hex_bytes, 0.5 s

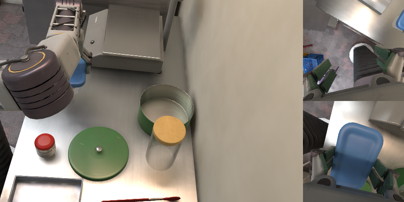R -158 824 792, -1 100 1, 100 1 10, 97. L -411 655 1006, 0 100 -1, 71 0 -70, 112. Camera 966, 11 77 63, 99 -15 0

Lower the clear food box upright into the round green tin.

63AD246CF8008008003DF801800800800800800000
